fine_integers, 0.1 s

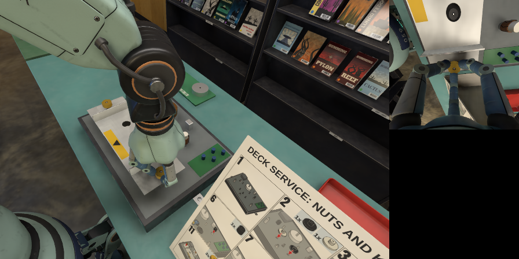R 258 -93 910, 0 0 -100, 75 -66 0, 19, tips 0 -17 146, 15 10 146, -16 8 146. Base. Camera 138 -286 1295, 49 45 -75, 72 -69 6
25791,-9267,90961,-28603,-12933,-84,1940,0,-1685,14629,1540,958,14595,-1602,843,14583,0,0,0

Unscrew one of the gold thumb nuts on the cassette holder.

25796,-9260,90957,-25858,-17803,-10,448,0,-456,14069,87,-105,13731,-77,68,13788,5,4,1
